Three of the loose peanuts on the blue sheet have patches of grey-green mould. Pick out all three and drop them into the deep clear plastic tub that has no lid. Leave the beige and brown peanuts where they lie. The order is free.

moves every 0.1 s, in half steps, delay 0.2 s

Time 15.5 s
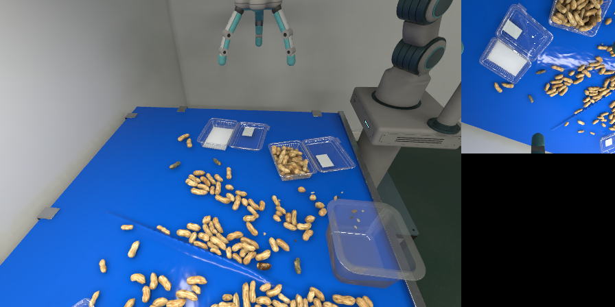C541 R516556419500600500485500401185t500394679i591553679m409553679e620497442

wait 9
Rt500501500i499500500m501500500
R493502497501508502500t500512500i490494500m510494500
R487504495502516503500
R480510490501522504500t500511499i491495499m509495499
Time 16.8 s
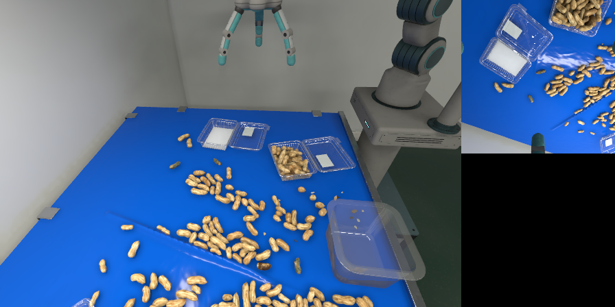C541 R516556419500600500485500401185t500395679i591552679m409552679e620497442

R476518487502526506500t500507499i491495499m509495499
R473526487502526506500t500506500i490495500m510495500
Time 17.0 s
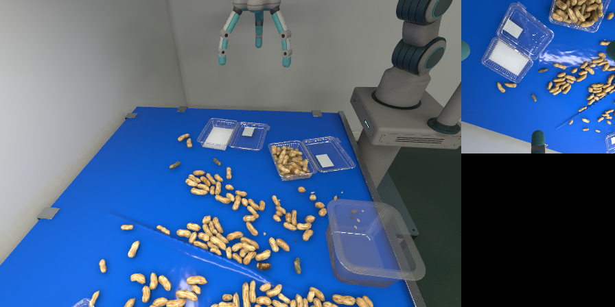C541 R514557418498600501477501403169t500406679i582547679m418547679e619498441

R471530484500528507500t500506500i490494500m510494500
R472538481500528507500t500506500i489494500m511494500
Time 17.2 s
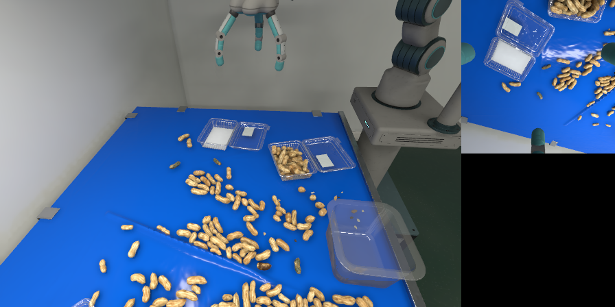C541 R510560416496600502465501406156t500411679i575544679m425544679e617499440

R473546480501528509500t500507500i490494500m510494500
R473552480501528509500t500507500i490494500m510494500
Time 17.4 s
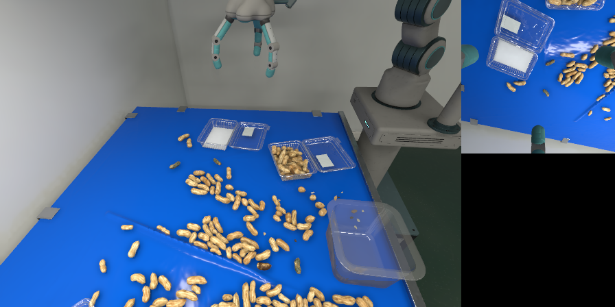C541 R508563415494600503457500410148t500414679i571541679m429541679e615500439

R473558480500528507500t500508500i490494500m510494500
R473562483500528507500t500509500i490494500m510494500
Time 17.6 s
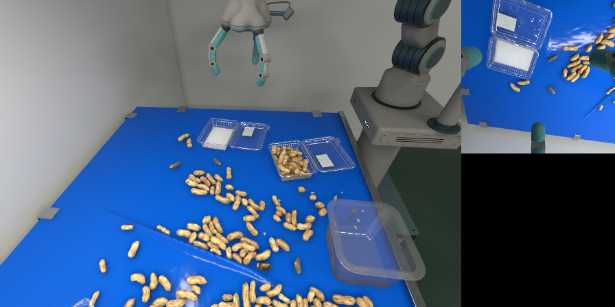C541 R505568413492600504448499415135t500418679i565537679m435537679e614502437

R471562484499526508500t500509500i490494500m510494500
R474566484499526508500t500509500i490494500m510494500
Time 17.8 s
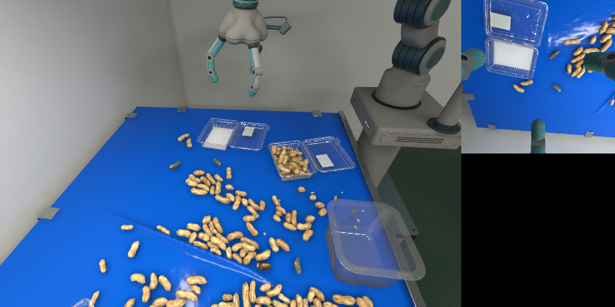C541 R502575411490599505439498421123t500423679i559534679m441534679e611504435

R474570484499528508500t500509500i490494500m510494500
R474570484498528511500t500511500i490494500m510494500
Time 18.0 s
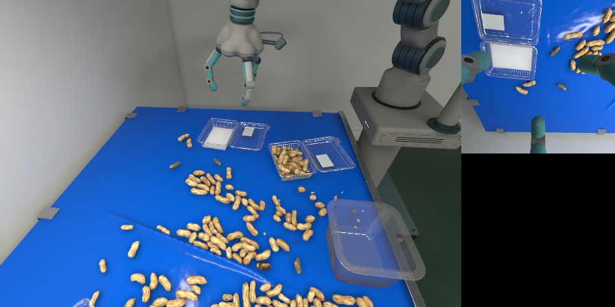C541 R498582409488599506431496427110t500428679i553531679m447531679e609506434

R472574485497526510500t500512500i490494498m510494498
R473578490497526510500t500512500i489494492m511494492
